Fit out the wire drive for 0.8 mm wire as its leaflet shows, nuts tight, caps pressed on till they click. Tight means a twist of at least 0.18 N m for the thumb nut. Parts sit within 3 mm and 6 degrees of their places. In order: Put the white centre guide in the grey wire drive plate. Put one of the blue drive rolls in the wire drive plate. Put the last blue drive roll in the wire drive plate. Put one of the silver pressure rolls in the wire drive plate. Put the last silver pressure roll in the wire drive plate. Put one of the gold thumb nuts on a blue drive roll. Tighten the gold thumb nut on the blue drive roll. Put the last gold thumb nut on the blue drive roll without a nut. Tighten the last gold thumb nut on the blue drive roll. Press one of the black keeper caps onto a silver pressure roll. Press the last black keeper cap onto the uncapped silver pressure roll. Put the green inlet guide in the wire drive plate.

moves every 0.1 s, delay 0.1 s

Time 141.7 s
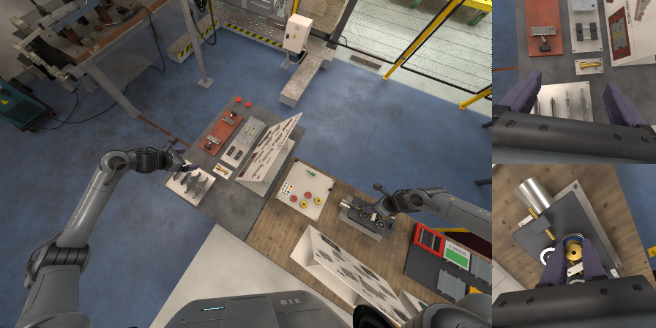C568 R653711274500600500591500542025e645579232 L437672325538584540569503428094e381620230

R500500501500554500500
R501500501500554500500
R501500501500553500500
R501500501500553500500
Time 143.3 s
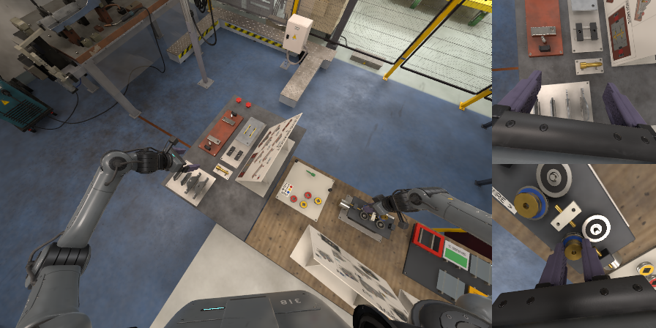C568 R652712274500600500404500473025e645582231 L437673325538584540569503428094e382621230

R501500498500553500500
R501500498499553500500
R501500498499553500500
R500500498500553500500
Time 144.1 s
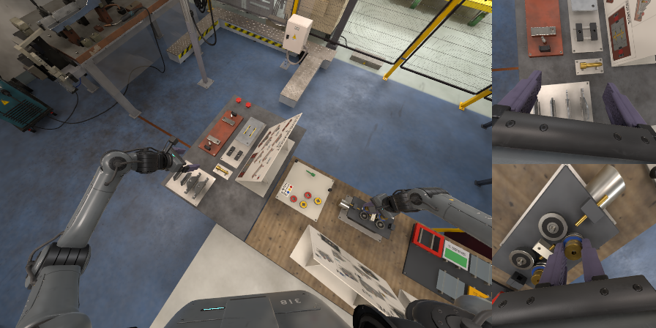C568 R653712274500600500465500594025e645583229 L437673325538584540569503428094e382621230

hold
hold
R500500499500500500514
R500500499500500501508
hold
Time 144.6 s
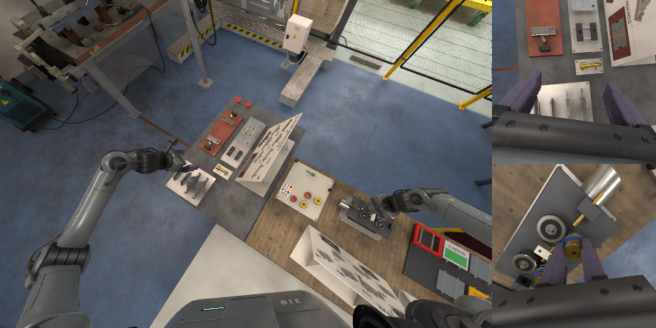C568 R653712274500600500467500594032e645583229 L437673325538584540569503428094e382621230

R500500500500500500500
R500500501500488500500
R499500501500466500500
R500500500500451500500e500497503
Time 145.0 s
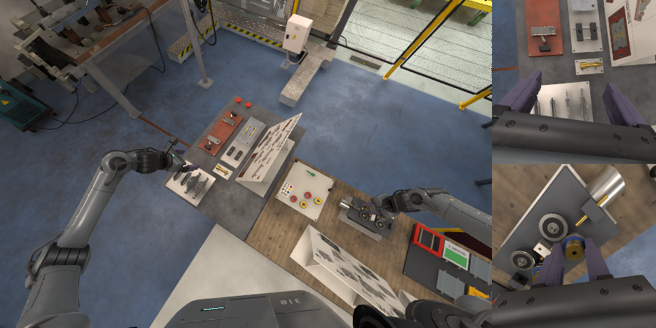C568 R653712274500600500445500583033e645583229 L437673325538584540569503428094e382621230

R500500500500447500500
R500499501500447500500
R500500499500447500500
R500500500500447500500
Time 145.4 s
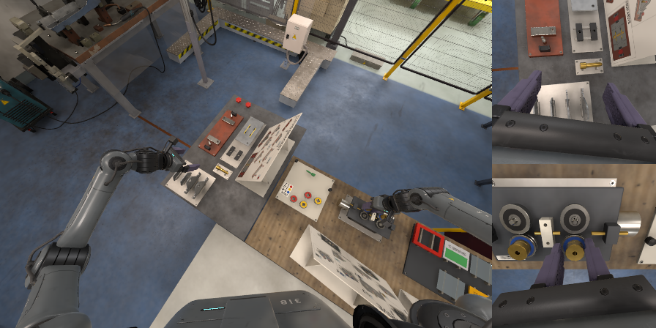C568 R653712274500600500401500516033e645581230 L437672325538584540569503428094e382620230

R500500500500447500500
R500500500500447500500
R500500500500447500500
R500500501500447500500
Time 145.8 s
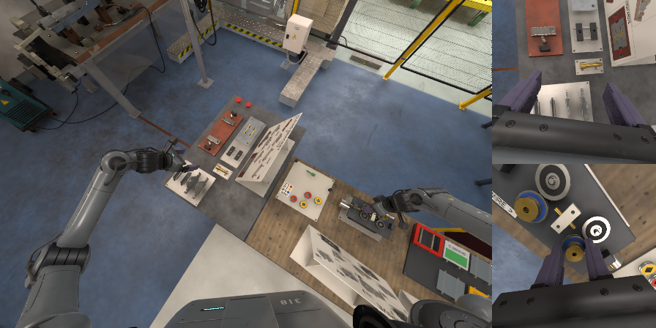C568 R653712274500600500421500439033e645581230 L437672325538584540569503428094e382620230

R500500501500447500500
R500500500500447500500
R500500499500447500500
R500500500500446500500
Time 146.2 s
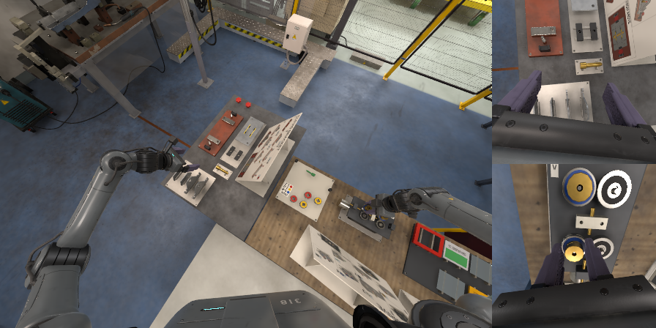C568 R653712274500600500491500400033e645581231 L437672325538584540569503428094e382620230

R500500500500447500500e500497503
R500500500500447500500
R500499501500447500500
R500500499500447500500
